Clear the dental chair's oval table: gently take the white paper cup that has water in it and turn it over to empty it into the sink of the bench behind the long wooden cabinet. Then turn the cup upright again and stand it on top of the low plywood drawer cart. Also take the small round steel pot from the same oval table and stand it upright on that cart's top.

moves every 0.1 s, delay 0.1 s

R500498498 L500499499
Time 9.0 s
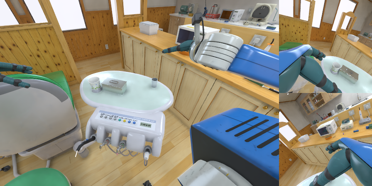C542 R531543366438537570577508564096t515488623i521606624m504606625e615550291 L398554329569556546555500417096t515512623i521394624m504394625e383596238 E470541

B501496494
B504487479
B507475461
R506502504 L506498503 B508467449
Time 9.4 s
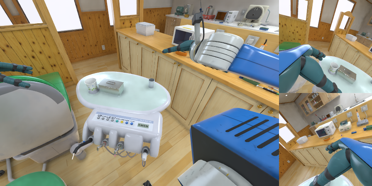C541 R532542366439537570577508563096t515488623i521606624m504606625e616550294 L398554330569555546555500417096t515512623i521394624m504394625e385596238 E470541

B509463443
B508466447
B507475461
B503489480
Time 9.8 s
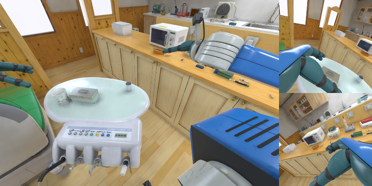C542 R531544366438537569577509563096t515488623i521606624m504606625e612550290 L398554329569557545555500417096t515512623i521394624m504394625e381595234 E470541

hold
hold
hold
hold
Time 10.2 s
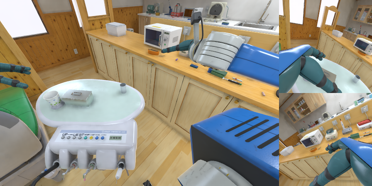C542 R530542365438537570577508564096t515488623i521606624m504606625e615549292 L397554329569556546555500417096t515512623i521394624m504394625e383596238 E470541

hold
hold
hold
hold
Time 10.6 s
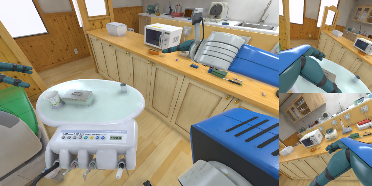C542 R531543366438537570577509563096t515488623i521606624m504606625e615550291 L398554329569556546555500417096t515512623i521394624m504394625e383595238 E470541

hold
hold
R494508502 L496505501501499499500
R489518507 L492511503502497498500
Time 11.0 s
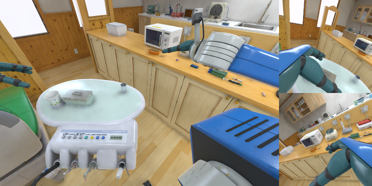C542 R531543366438537570577509564096t515488623i521606624m504606625e616550291 L398554329569556546555500417096t515512623i521394624m504394625e384595238 E470541

R481530513 L488518505503495497500
R478535515 L485520506503495497500
R480532513 L488518505503496497500
R486522508 L491512503502497498500
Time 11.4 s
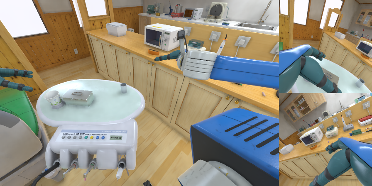C542 R524555371438537570577508564096t515488623i521606624m504606625e612543295 L393561332568552551560501420096t515512623i521394624m504394625e386600236 E470541

R490514505e490487512 L494507502502497499500
R493512504e491499513 L495506501502498499500
R493511505500500499500e493508515 L495507502502498499500
R492513506499499499500t500501500i500499500m500499500e494510514 L495508502501498499500
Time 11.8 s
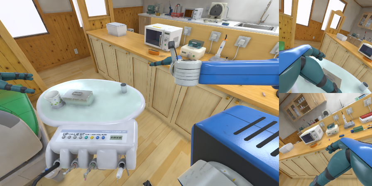C542 R520562374438537570577508563096t515488623i521606624m504606625e608537300 L391564333567549555562502422096t515512623i521394624m504394625e388604234 E470541

R488515507499498498500t500504501i500498501e492517518 L494509503501497498500
R485519508498498497500t500509503i500495502m500496501e491535523 L492512503502497498500
R481522509497497496500t500499500i500501500m500499500e488552526 L490514504503496497500
R477525511496495494500t500499500i500499500m500499500e484561525 L489516505503496497500
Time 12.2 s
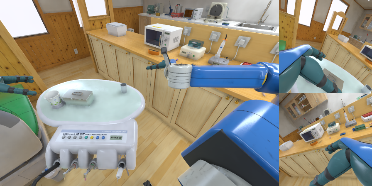C542 R514570378438541567576507565094t515493625i521602625m504604626e604550310 L387569335566546559566502425096t515512623i521394624m504394625e391608232 E470541

R471529513495493491500e475560526 L486520507503495497500
R466529515493491488500t500502501e469548527 L484523508504494497500
R465526514492490486500t500509502i500498500m500498500e468529526 L482526508504493496500
R467522512492489485500t500503500i500501499m500496500 L482527508504493496500
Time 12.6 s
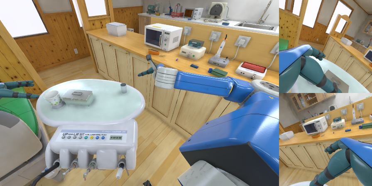C542 R504580382438553558570503571094t515492624i521599626m504604625e597566317 L382577338564541565570502429096t515512623i521394624m504394625e393611231 E470541

R470518510492489485500t500510502i500498500 L482526507504493496500
R472516509491489486500t500497499i500507498m500499500 L483525508505493496500
R473514509491489486500t500499499i500505498m500497500 L483526508505493496500
R473513509491489485500t500497499i500505498m500496500 L484526509505493496500
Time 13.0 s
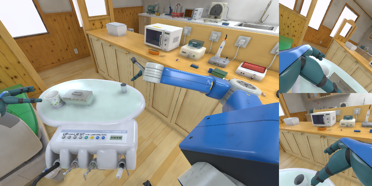C542 R493589386443570543559499581085t515498626i521596627m504600625e586570325 L376587342560534573577502436096t515512623i521394624m504394625e399616229 E470541

R472513509492489485500t500501499 L483526509504493496500
R472513509492489485500t500503500m500496500 L483526509504493496500
R472514509492490486500 L484524508504494496500
R474513508492490487500t500502500m500499500 L486522507504494496500
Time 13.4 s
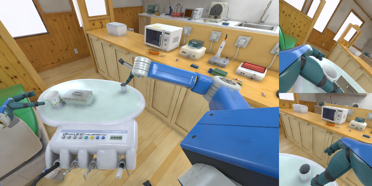C542 R482595389454585526546498589082t515498625i521595627m504596625e574571332 L369597346555526579582501443096t515512623i521394624m504394625e404619229 E470541

R477511507493491488500t500514501i500498500m500495500 L487519506503495497500
R483507505495493491500t500501500i501502498m500498500 L490515505503496498500
R491503502t500505500i500502499m500498500 L495507502
R497500499499499498500t501519499i500493501m500493500 L499501500501499499500
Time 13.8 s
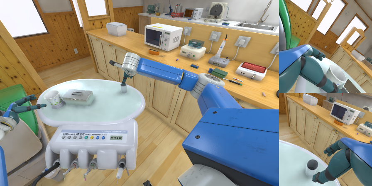C542 R475600391465592514536500593073t515505625i521593627m504592625e563571336 L364604349551521583585500448096t515512623i521394624m504394625e407620231 E470541

Rt500496499i500501499m500501500
Ri500502498
hold
Ri500501499 L500499499
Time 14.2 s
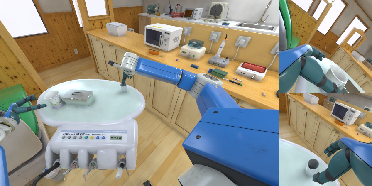C542 R474600391466593514536500593074t515504625i521594626m504592625e561571337 L364605349551520584585500448096t515512623i521394624m504394625e407620231 E470541

hold
R501497499
hold
hold
hold
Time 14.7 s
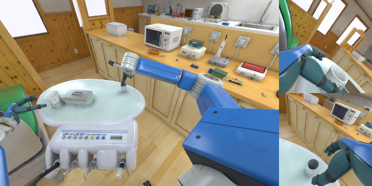C542 R474600391466593514536500593078t515501624i521594626m504593625e561571337 L364605349551520584585500448096t515512623i521394624m504394625e407620231 E470541

R498505501t500502500e500500500 L503502506500503500500
R496511503t500508501i500497501m500498500 L507507514500506500500
R495516504t500502500i500497500 L511513523500510500500
R494518504500500501500t500509500i500495500m500497499 L513517528500513500500t500499500
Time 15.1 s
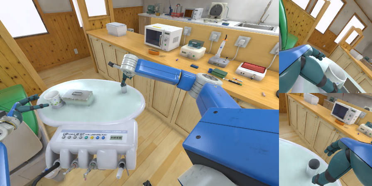C542 R473603392465593514536500593073t515504625i521592626m504592625e561571337 L366607352555520581583500444096t515512623i521394624m504394625e406619233 E470541

R494519505t500499500i500499499m500497500 L514517529500514500500t500492502i500505501m500503500
R495518505t500501500i500498500m500497500 L514515527499514501500t500496501i500504501m500505500
R495518505t500506500i500497500m500497500 L514512521499514501500t500495501i500506501m500505500
R495518504t501515499i500492500m500495500 L513507515500513500500t500495500i500506500m500505500
